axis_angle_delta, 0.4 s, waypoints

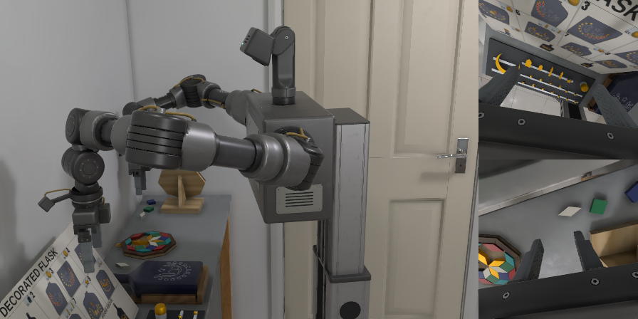R 493 -524 125, 1 0 -100, -23 -97 -1, 46. L 532 291 271, 0 0 -100, 0 -100 0, 110. Base. Camera 310 1408 814, -9 -95 -29, -99 10 -3

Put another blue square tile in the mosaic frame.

right position: -1.4 -12.2 1.1; rotation: -0.02 0.02 -1.00 25.3
left position: 0.0 0.0 -0.1; rotation: -0.13 0.98 -0.18 0.1
base: 0.0 0.0 0.0
